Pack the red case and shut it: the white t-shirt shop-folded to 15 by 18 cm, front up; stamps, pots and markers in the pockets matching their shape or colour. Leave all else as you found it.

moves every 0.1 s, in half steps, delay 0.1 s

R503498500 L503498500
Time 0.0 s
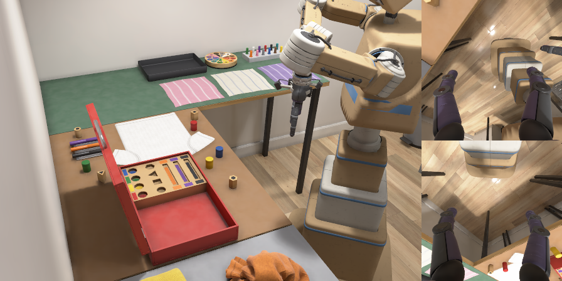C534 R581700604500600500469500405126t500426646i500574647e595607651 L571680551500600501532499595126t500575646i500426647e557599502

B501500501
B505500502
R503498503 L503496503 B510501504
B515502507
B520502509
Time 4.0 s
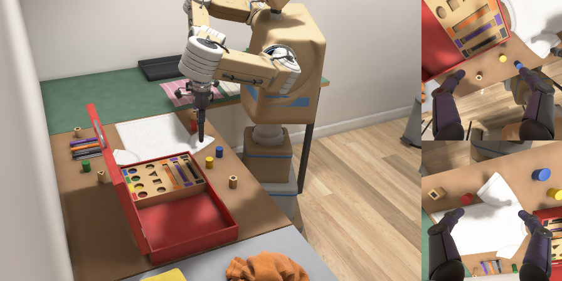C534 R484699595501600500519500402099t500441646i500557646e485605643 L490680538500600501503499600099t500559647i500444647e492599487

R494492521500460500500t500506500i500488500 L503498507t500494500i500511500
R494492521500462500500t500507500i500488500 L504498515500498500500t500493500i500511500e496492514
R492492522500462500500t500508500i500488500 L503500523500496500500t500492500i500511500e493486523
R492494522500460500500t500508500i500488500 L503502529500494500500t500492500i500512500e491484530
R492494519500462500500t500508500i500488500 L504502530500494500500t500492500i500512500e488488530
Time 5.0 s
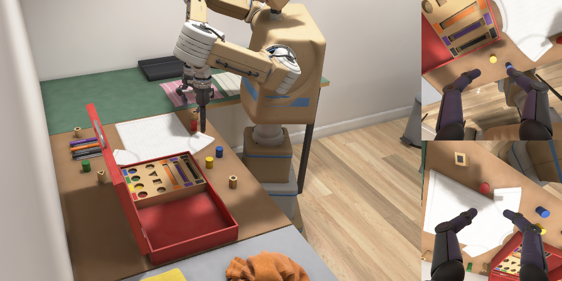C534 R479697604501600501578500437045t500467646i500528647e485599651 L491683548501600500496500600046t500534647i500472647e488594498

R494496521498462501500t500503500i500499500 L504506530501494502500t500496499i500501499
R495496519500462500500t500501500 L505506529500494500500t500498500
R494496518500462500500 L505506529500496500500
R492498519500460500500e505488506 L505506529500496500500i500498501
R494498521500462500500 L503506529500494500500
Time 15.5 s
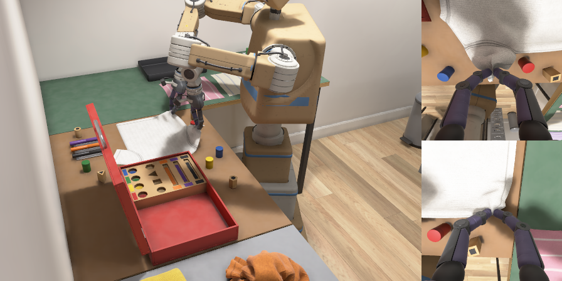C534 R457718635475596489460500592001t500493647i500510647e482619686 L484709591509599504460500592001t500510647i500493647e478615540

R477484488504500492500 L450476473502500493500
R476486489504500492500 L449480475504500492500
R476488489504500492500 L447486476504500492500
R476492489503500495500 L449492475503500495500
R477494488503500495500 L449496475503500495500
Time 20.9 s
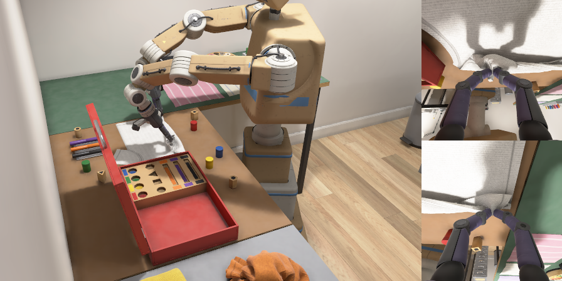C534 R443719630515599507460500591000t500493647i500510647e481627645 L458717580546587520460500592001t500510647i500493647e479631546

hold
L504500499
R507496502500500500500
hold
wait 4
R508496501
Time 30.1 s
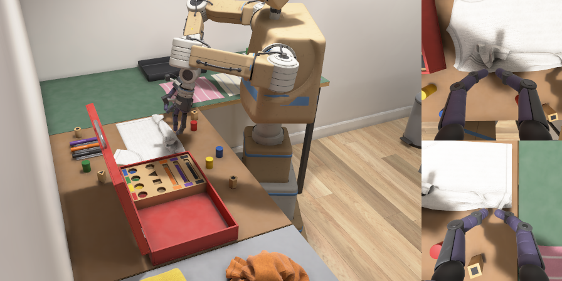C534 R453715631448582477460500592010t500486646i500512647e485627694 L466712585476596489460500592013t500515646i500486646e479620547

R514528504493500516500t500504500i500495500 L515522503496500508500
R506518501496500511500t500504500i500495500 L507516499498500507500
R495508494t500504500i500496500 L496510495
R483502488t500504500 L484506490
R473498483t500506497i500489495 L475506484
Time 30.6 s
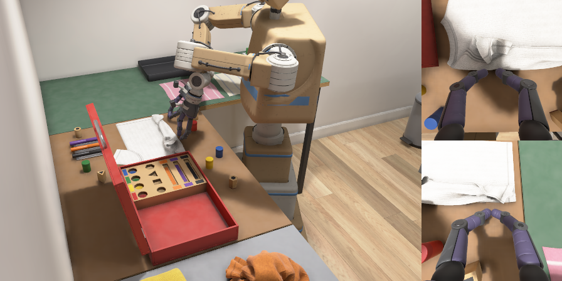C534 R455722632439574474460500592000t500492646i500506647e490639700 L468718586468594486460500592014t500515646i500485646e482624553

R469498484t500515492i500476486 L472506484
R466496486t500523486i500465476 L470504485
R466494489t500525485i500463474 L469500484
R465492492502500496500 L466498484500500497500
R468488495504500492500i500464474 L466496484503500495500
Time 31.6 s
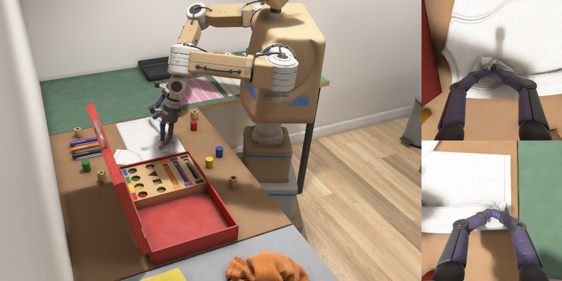C534 R439720628446581477460500592000t500494645i500504646e484633691 L452720579476597490460500592014t500515646i500485646e478624542

R480494498507500487500 L469504481505500491500
R476496496507500487500 L469502484504500492500
R473500496506500485500 L469500484503500495500
R472504494506500485500 L469498484503500495500
R471502493506500488500 L469496484
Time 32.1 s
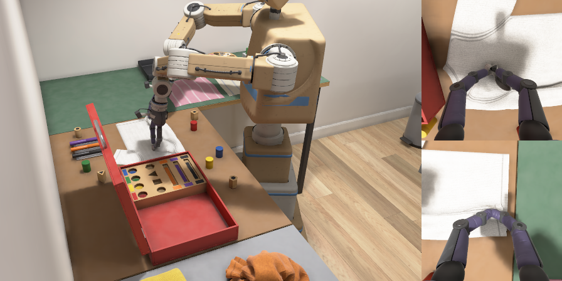C534 R433720627457588481460500591000t500494645i500504646e482630684 L443721575484599493461500592014t500515646i500485646e477625539

R470494488504500492500 L470494485502500499500
R472484487503500495500 L473490486
R476476489 L477480488
R478470489502502499500 L481470489498500504500
R481466489502500499500 L488464492
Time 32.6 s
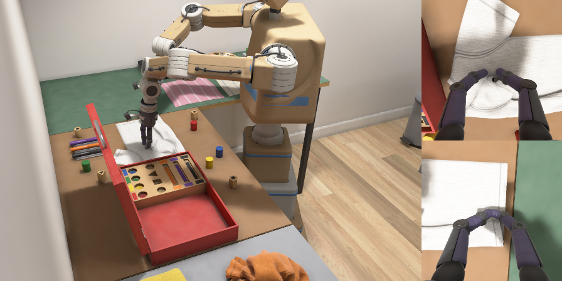C534 R425719625464592484460500591000t500494645i500504646e480629675 L435719572487599494461500592014t500515646i500485646e477625540

R485466491502500499500 L492464493
R488466492502500499500 L493466495500500503500
R493472495 L496472495
R496478495 L499478496
R499488498 L503486497
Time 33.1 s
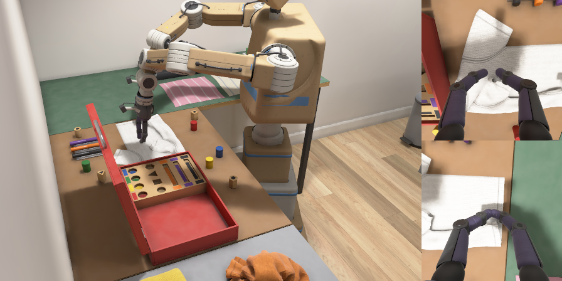C534 R421711623465593485460500592000t500494645i500504646e479624671 L432711570484598493461500592014t500515646i500485646e477620539

hold
R503496500
hold
hold
R497498497t500520488i500468478 L496498495498498501500t500512500i500488500
R489500493498500501500t500504495i500488491 L488500489498500504500
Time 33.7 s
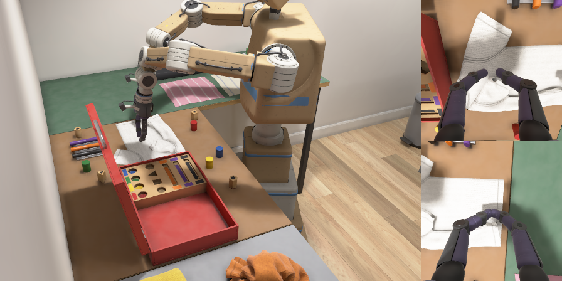C534 R420710623465593485460499592000t500494645i500504646e479623670 L432710570484598493461500592015t500516646i500485646e477619539

R480502488498500504500t500485500i500513499 L478500482498500507500
R473504483499500506500t500481501i500523501 L468502477496500508500
R471504483498500507500t500482502 L466504476495500509500
R471506483498500507500 L467508478496500511500
R472512484496500508500 L468510479496500511500
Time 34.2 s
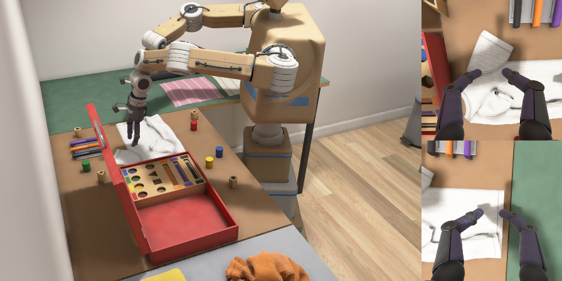C534 R413712619462591484460500592032t500475646i500523647e479626664 L424711565478597490460500592037t500527646i500473646e477621540

R473518486496500508500i500502500 L468512479494500512500
R474522487496500508500 L471516483494500515500
R478524489498500507500 L475522484494500515500
R484530493 L476528486
R488532494 L481536489498500504500
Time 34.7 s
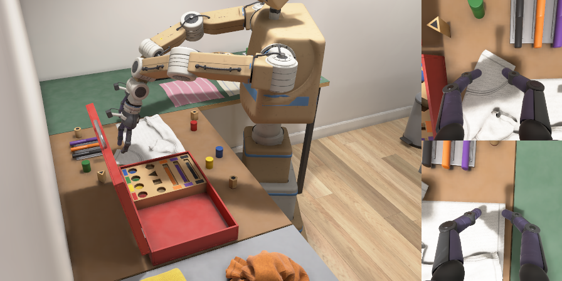C534 R406718616457589482460500592038t500472646i500527647e480633656 L415716561468594486460500592038t500527646i500473646e478626542

R493532498 L489534493
R496526498 L496530495
R502516499e520534464 L499522496
R506508498e510520484 L503514497e512536518
R508504504e505512496 L504504499e510522512
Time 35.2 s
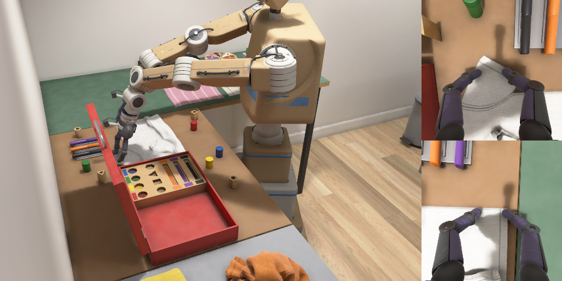C534 R403725615457588481460500591038t500472646i500527647e484643643 L411725560468594486460500592038t500527646i500473646e481636548

R508500504 Le508512507
hold
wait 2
Ri500502500 Lt500501501
R508500501t500504500i500496500 Lt500496501i500504501
R510500500 Lt500496500
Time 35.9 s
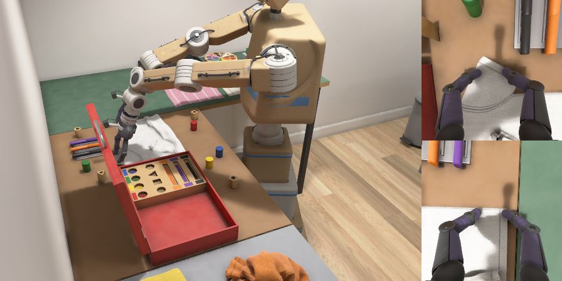C534 R403726615457588482460499592037t500472646i500526646e485644642 L411725560467593486460500592037t500527646i500473646e481639549

R512500498t500504500e496496508 Lt500495500i500504500
R512500498t500504500i500496500e493492513 Lt500494500i500506500
R512500498t500504500i500496500e496496508
R512500498t500504500e501500502 Lt500495500i500505500
R512500498t500504500i500496500e502502499 Lt500495500i500506500
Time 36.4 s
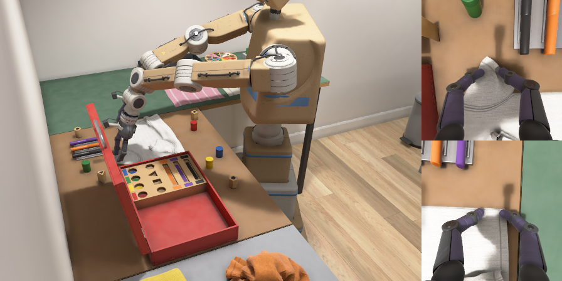C534 R403726613457588482460499592027t500478646i500522646e484642644 L411725560467593486460500592024t500520646i500480647e481639549

R512500498t500504500e502504499 Lt500495500
R512500498t500504501i500497501e503506497 Lt500495500i500505500
Rt500504501i500501501e502506496 Lt500495500i500506500
R510500500t500505500 Lt500495500i500506500
R510500500t500506500i500502500 Lt500495500i500506500
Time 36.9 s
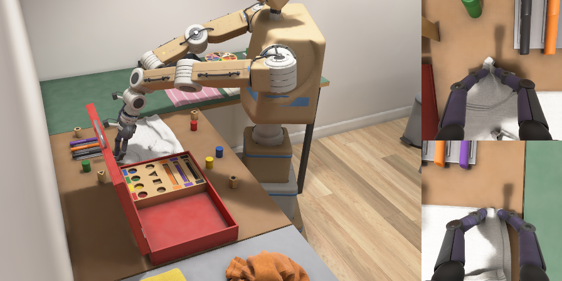C534 R404725612457588481460500592018t500484646i500518647e484642644 L411725560467593486460500592010t500512646i500487647e481639549

R510502500t500506500 Lt500495500i500506500
Rt500505500 Lt500495500i500506500
Rt500506500 L507500497t500494499i500507499
Rt500506500 Lt500497499i500504498
Rt500506499 Lt500493497i500510496
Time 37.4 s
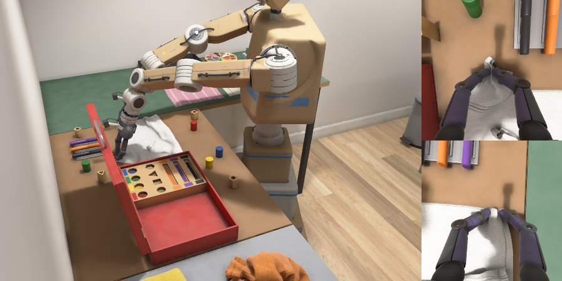C534 R404725611457588481460500591013t500491647i500521647e484642643 L411725560467593486460500592001t500508647i500491648e481639549

Rt500506499 Lt500490496i500514494
Rt500503498i500496499 Lt500490496
Rt500505497i500491497
Rt500506497i500489497
hold
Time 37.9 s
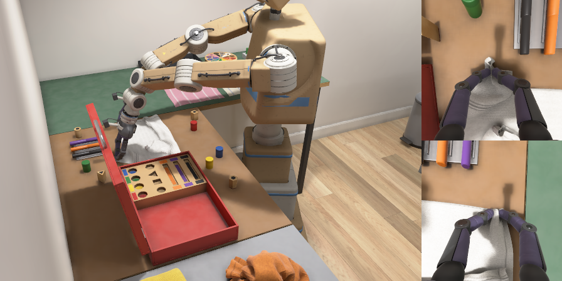C534 R404726612457588481460499592005t500496645i500518646e484642643 L411725560467593486460500592000t500508647i500491648e481639549

hold
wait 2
R509498505498500501500t500506497i500491497 L507494497498500501500t500489495i500517493
R511494504497500505500t500511494i500483493 L510486497498500504500t500484492i500524488
R512488506495500509500t500513492i500480491 L512476498498500507500t500481490i500527485
R512480506493500513500i500480491e483486565 L517466502498500507500i500528485
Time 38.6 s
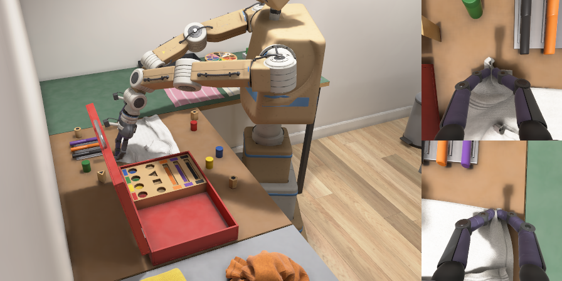C534 R405726612455587481460500592001t500498645i500516645e482640648 L411724560466593485460500592000t500508647i500491648e480637547

R512478506494500515500t500509496i500486495 L522460505498500507500e489472470
R515478509494500515500t500510495i500484494 L525460508496500508500e492478478
R516480507494500515500t500509496i500486495 L525464508496500508500e494482487
R518480509491500515500t500508496i500489496 L529468510496500508500
R518482509491500515500t500505498i500492498 L533470512496500508500
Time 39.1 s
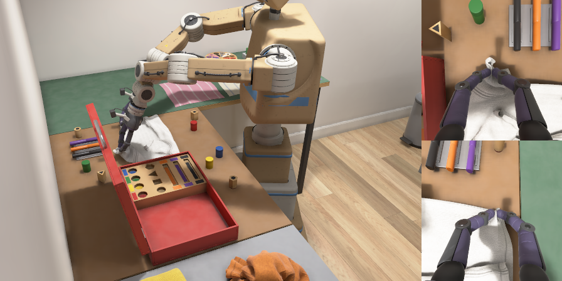C534 R407721613445580477460499592001t500498645i500516645e479636664 L415716562459590483461500592000t500508647i500491648e477628539

R519484511493500513500t500506497i500491497 L536472512495500507500
R522486511494498515500i500492497 L537476514497500505500
R522488511494498515500t500506497 L540480514497498505500
R522490511494500515500t500507497i500490497 L543484515496498508500
R522492511493500513500t500506497i500492497 L543486515496500508500e505490519
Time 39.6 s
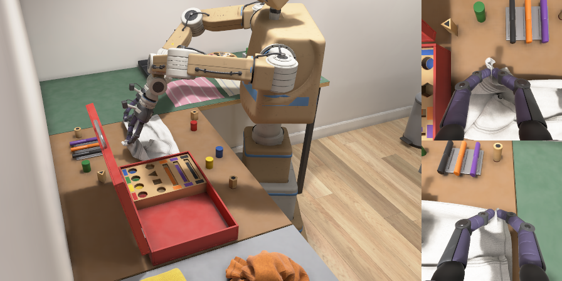C534 R411718615435570472459499591001t500498645i500516645e480634675 L424709565453586480461500592000t500508647i500491648e477623537

R522494511493500513500 L540492514496500508500e506486526
R522496511493500516500t500507497i500490497 L537498514495500507500e509486534
R520498509493500516500t500506497i500492497 L537502514495500507500e510490538
R518502509494500515500t500508496i500489496 L537506514495500507500
R516504507494500515500t500509495i500487495 L534510514496500508500
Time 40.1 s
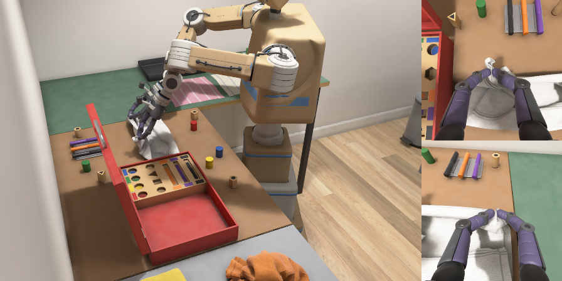C534 R416716618426560468460500592001t500498645i500516646e482636683 L433708569447582477461500592000t500508647i500491648e478619544

R515504506494500515500t500508496i500489496 L529514510496500508500
R513506507494500515500t500509496i500487495 L525520508498498507500
R512510506493500513500t500511495i500484494 L521522506496498508500
R508508504493500513500t500512494i500482493 L515522503496500508500
R507508502493500513500t500511495i500484494 L513520500e505532509
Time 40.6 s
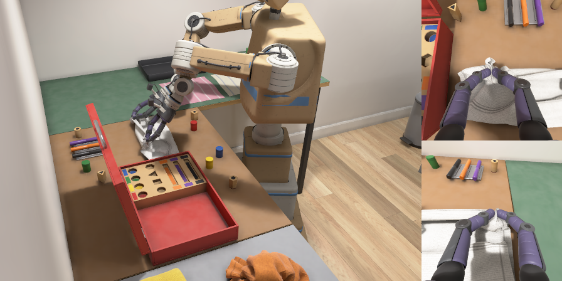C534 R419718620420549465460500592001t500498645i500516646e484642685 L440713572442577474460500592000t500508647i500491648e481624551

R504506499496500511500t500512493i500482492 L509518498498500504500e503532503
R504506499498498510500t500511494i500484493 L506514498498500504500e504530505
Rt500510495i500486495
Rt500506497i500491497
hold
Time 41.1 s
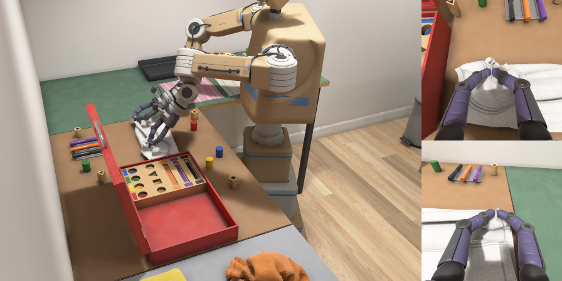C534 R420720621416540463459500591001t500498645i500516646e485647683 L441717573439574473460501592000t500508647i500491648e482631553

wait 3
R500496497 L500498497
R499496496
L502496496
L502496496
hold
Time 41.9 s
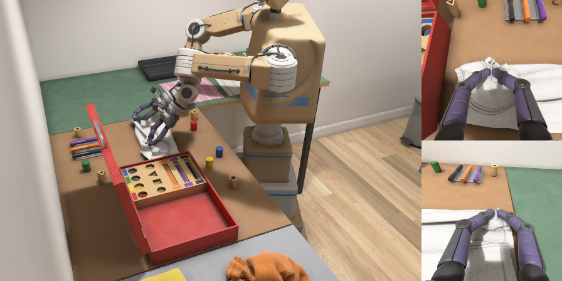C534 R419720620416540463460500591001t500498645i500516646e485647683 L441717572439574473460501592000t500508647i500491648e482630553

hold
Li500527485
Rt500501499i500494498 Lt500488493i500520489
Rt500487501i500503500 Lt500504497i500501496
Rt500478501i500511501 Lt500518499i500484499
Rt500476500i500513501 Lt500520500i500479500
Rt500485500 Lt500516501i500481501
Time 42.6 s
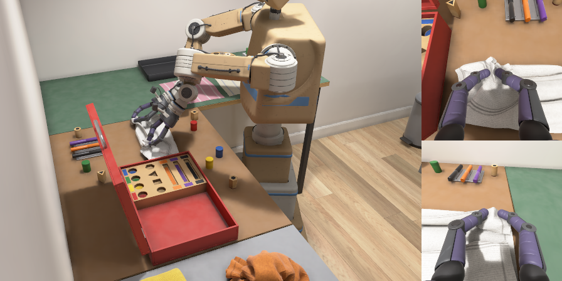C534 R419720620416540463460500591023t500481647i500521646e485647683 L441717572439574473460501592017t500519646i500485646e482630553

Lt500506500i500491500
Rt500499500 Lt500501500
hold
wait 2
R503488497503502495500 L502488499502500499500
R502476496506502488500 L502478499503500495500e494474489
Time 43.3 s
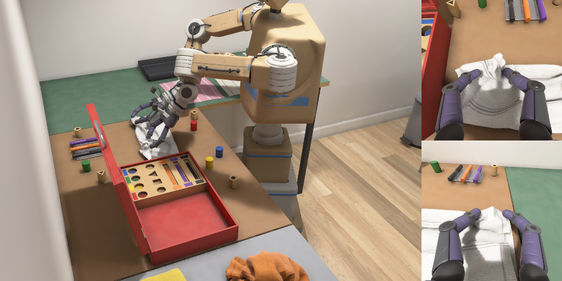C534 R419720620416541463460500591040t500472646i500528646e485647683 L441717572439574473460501592040t500529646i500472646e482630553

R498462494508500481500 L499464496506500488500e492450483
R497454493510498474500 L495456494507500484500e490440475
R497456493515498470500e493458508 L492458493508500481500e492442471
R494464492515500467500e490448488 L492468493509500480500e494456467
R492478493515500467500 L489478493509500480500
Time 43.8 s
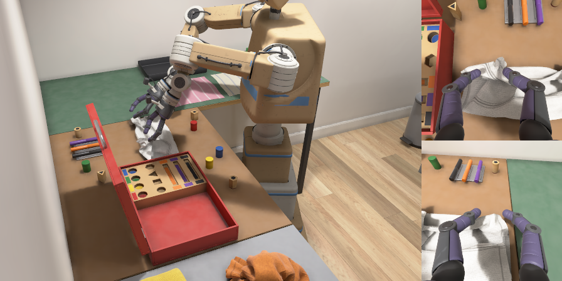C534 R419712619426559467459500591040t500472646i500528646e483635687 L439709572448583477460501592040t500529646i500472646e480619548

R487478490513500469500 L484480493511500481500
R487482487516500469500 L482486491511500481500
R484484487516502469500 L480486488508500481500
R484486487515502470500 L479488486508500481500
R486490488511500473500 L479490486507500484500
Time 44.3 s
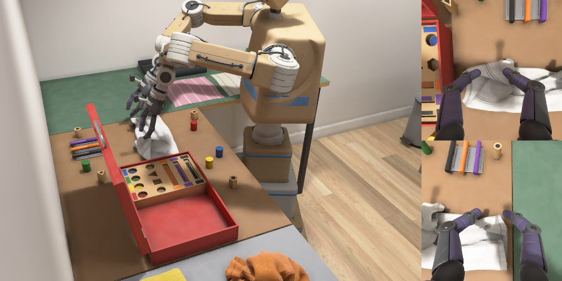C534 R415709617445580476460500592040t500472646i500528646e480625677 L435705570464592484460501592040t500529646i500472646e478614540

R490492490509500480500 L484494490507500489500
R492494493507500487500 L488496492504500492500
R497494497505500493500 L496498495503500495500
hold
L503498500
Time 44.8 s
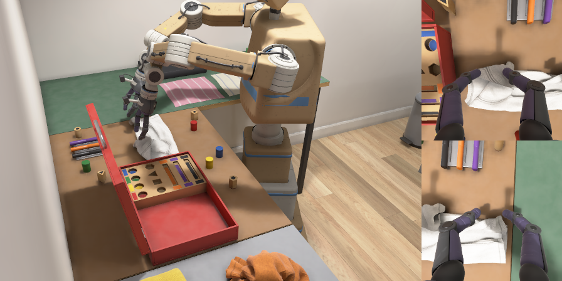C534 R413708615457588481460500591040t500472646i500528646e479623664 L431705568472595488460500592040t500529646i500472646e478613537

R503498500
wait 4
R506496501 L504498499
hold
hold
hold
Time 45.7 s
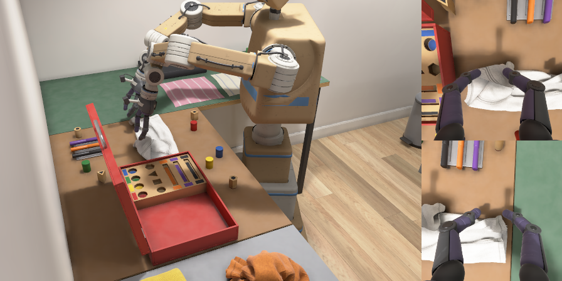C534 R413708615456588481460499591040t500472646i500528646e479623664 L431705568472595488461500592040t500529646i500472646e477614536

R496502501t500505500i500491500 L503496500
R490508500500500497500i500490500
R486516498t500505500i500495500
R484522500502500496500t500505500i500496500
R487528500t500501500i500499500
R493532501502500499500t500507498i500489497
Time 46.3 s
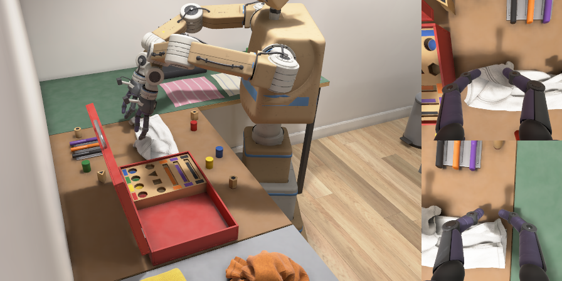C534 R410711615459589482460500591026t500478646i500520647e479627659 L431705568472595488460500592040t500529646i500472646e478614537

R501530502t500501500i500499500
R507528505t500507498i500491497
R509520505t500499501i500504501
R509512505500500500500t500499501
R513504507500500497500i500505502
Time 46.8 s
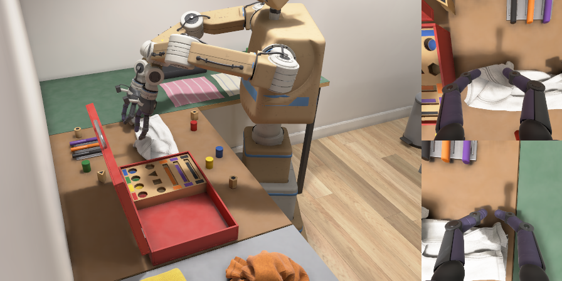C534 R409719616459590482459500591013t500484645i500513645e480633656 L431705568472595488461500592040t500529646i500472646e478614537

R519498508503502495500
R526496510504502492500
R532496511504500489500
R535496515506500488500
R537496514507500487500
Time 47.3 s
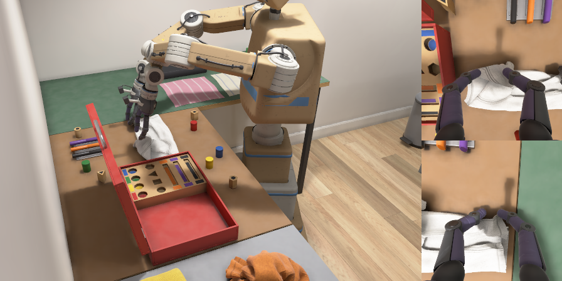C534 R413720618464592485460500592020t500481646i500518647e479631658 L431705568472595488460500592040t500529646i500472646e478614537

R535496515507500487500
R534496516507500487500
R534496516504500486500
R533496515504500486500
R533494515506500488500
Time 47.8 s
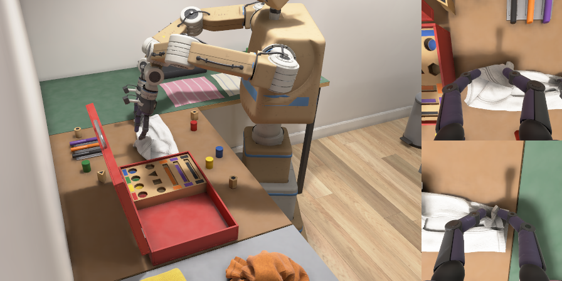C534 R422720622475596489460500592020t500481646i500518647e479628659 L431705568472595488460500592040t500529646i500472646e478614537

R533490512507500489500
R536486512505500491500
R536486512504500492500
R533484515502500493500
R530484515501500494500
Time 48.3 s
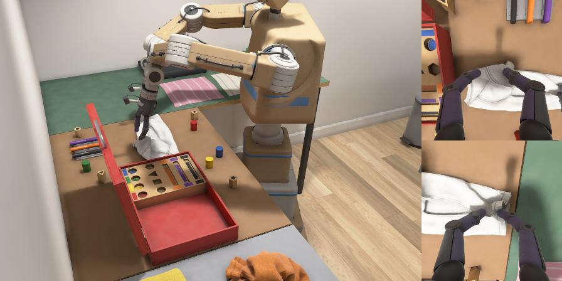C534 R430718625483598494460499592020t500481646i500518647e479625662 L431705568472595488460500592040t500529646i500472646e478614537

R528484516502500496500
R523486515
R517486512
R515488509500500497500
R513482513
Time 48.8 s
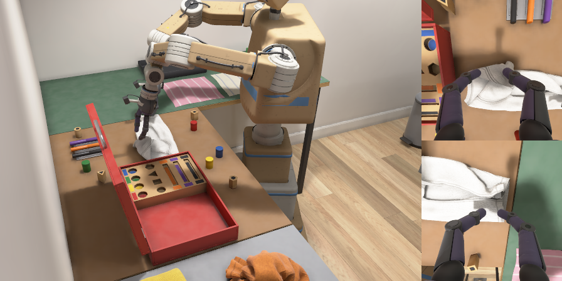C534 R435715629486599494460499592020t500481646i500518647e479622668 L431705568472595488460500592040t500529646i500472646e478614537

R516474520498500501500
R522462531498500504500
R527456543498500504500
R530454553498500504500
R530460556
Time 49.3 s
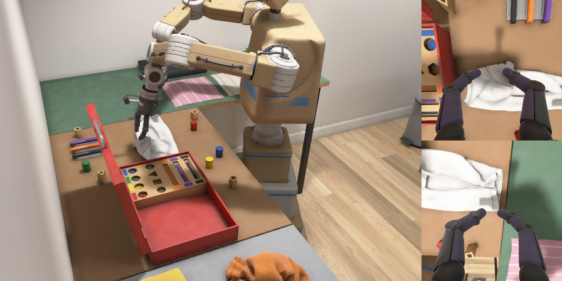C534 R440708635484599494460500592020t500481646i500518647e481616679 L431705568472595488461500592040t500529646i500472646e478614537

R526464561500500503500
R523466561500500503500 L503498497
R521472558498500501500
R519478552498500501500
R513486538
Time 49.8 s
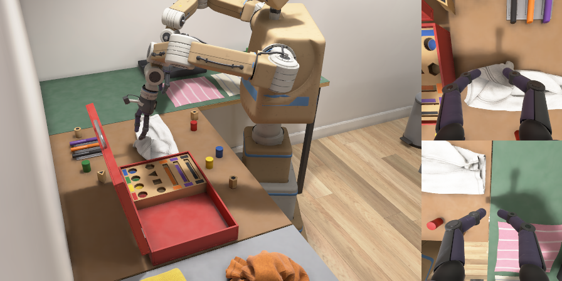C534 R446700651481598492460500592020t500481646i500518647e487611697 L431705568472595488460500592040t500529646i500472646e477614536

R510490525
R507492512
hold
R502496499
hold
